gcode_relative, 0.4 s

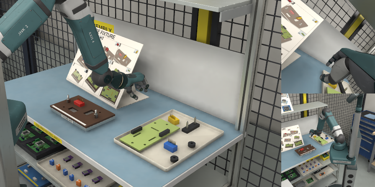R 466 -458 966, 36 -30 -89, 48 -75 45, 20, tips 15 23 124, 15 72 126, 6 44 74. Base. Camera -906 -447 1608, 91 -1 -42, 0 -100 1

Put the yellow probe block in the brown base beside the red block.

G91 G1 X-19.0 Y-70.9 Z-5.0 A9.9 B12.6 C-1.0 S20.1
